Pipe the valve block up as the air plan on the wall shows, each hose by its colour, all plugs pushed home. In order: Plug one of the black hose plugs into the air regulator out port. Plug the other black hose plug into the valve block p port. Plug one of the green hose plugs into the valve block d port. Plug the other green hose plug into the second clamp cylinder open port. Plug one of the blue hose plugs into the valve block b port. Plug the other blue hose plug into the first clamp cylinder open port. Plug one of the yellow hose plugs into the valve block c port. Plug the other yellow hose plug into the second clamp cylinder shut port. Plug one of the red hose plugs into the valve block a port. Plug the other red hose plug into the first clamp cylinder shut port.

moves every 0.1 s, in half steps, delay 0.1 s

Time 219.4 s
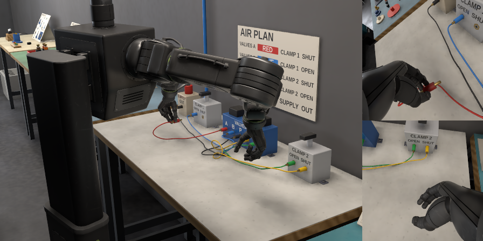C519 R541633573440575528579562506024t513521605i520558606m506558605r492534556l482533550e538557492 L487649704526593474555463425008t513470603i520448605m505449605r492464547l482465543e420569701

B540531500
B534526501
B524518500
Lt502492497i499506498 B511508500
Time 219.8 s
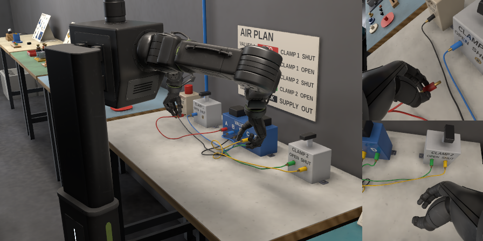C519 R545633595439575526579562505024t513521605i520558606m506558605r492534556l482533550e541557509 L491650725526593473555462426008t513470603i520448605m505449605r492464547l482465543e423569719

hold
hold
hold
hold
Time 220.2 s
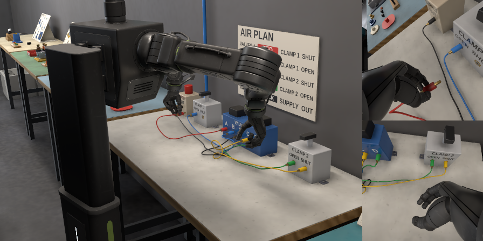C519 R544633592440575527579562506024t513521605i520558606m506558605r492534556l482533550e541557510 L490649723526593474555463425008t514470603i520448605m505450605r492464547l482465543e423569719

hold
hold
hold
hold
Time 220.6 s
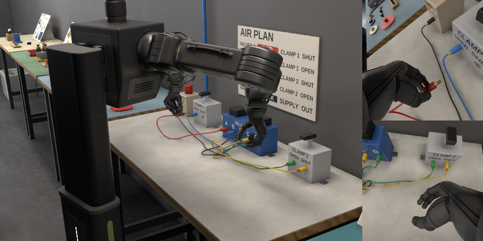C519 R545633594439575527579562505024t513521605i520558606m506558605r492534556l482533550e541557510 L491650724526593473555463425008t514470603i520448605m505450605r492464547l482465543e423569719

hold
hold
hold
hold
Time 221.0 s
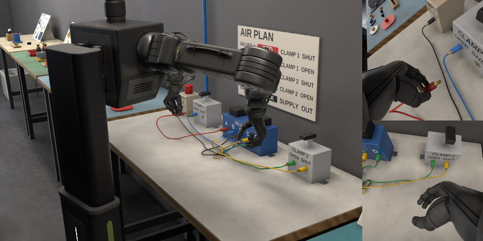C519 R545633593439575527579562505024t513521605i520558606m506558605r492534556l482533550e541557510 L491649724526593473555463425008t514470603i520448605m505450605r492464547l482465543e423569719

L509516506e519500498
L522532513e540504495
L530546519e551512492
L534546522t500490497m500504498
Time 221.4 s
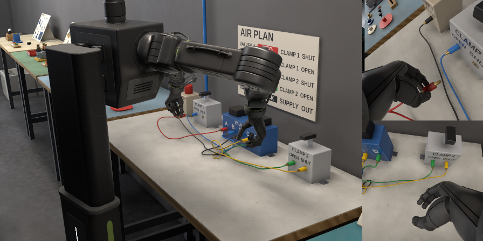C519 R545633593440575527579562505024t513521605i520558606m506558605r492534556l482533550e541557510 L494654726526593473555463425008t514470603i520448605m505450605r492464547l482465543e428570719

L523534516t500489497i499507498m500505498
Lt501487496
Li498508498
Lt501492497i499506498m500503498
